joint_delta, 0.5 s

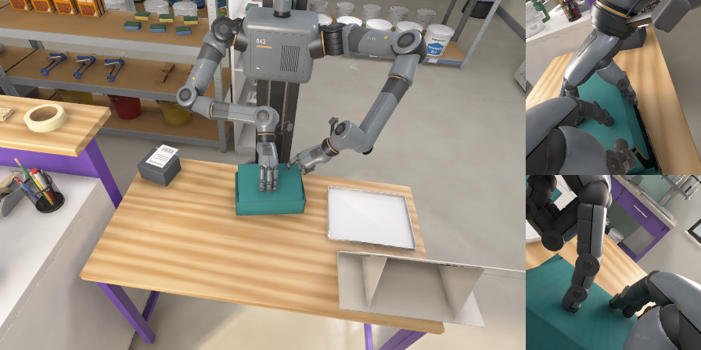R joints 42 31 -64 111 13 -80 68, 537 32 904, 7 1 -100, 98 19 7, 92, tips 17 -8 123, 28 100 125, 6 101 124, -18 102 121. L joints 97 72 -125 99 -24 38 113, 498 151 937, -25 -4 -97, -39 92 6, 3, tips 35 -56 109, 29 -110 121, 6 -41 64, -13 -37 59. Torso joints 671. Base. Camera 1311 75 1752, -68 -6 -73, -13 99 3

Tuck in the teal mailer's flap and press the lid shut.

R501498501495512497496486t500504500i500499500m500497501r500500500 L491495500500499493496499t500500500i500500500m500500501r500500500 B500500500
